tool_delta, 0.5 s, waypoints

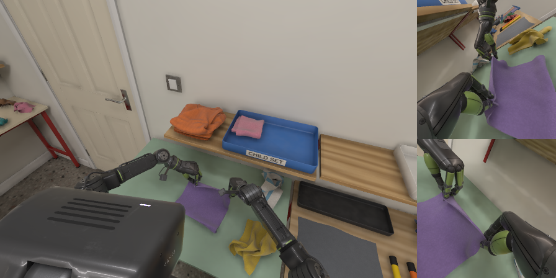R 103 827 538, -17 98 8, -5 -9 99, 0, tips 14 37 125, 17 51 125, 4 47 125, -13 47 122, -28 49 109. L -64 829 608, 24 97 0, -97 24 1, 0, tips 13 -39 125, 24 -51 126, 3 -52 126, -13 -47 122, -28 -49 109. Base. Camera 923, 0 67 75, 100 0 0

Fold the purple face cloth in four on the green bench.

R497505505500500500500t504524491i502485495m501495497r500500500l500501500 L494500507500500500500t504477490i496513495m501506497r500500500 B500500500
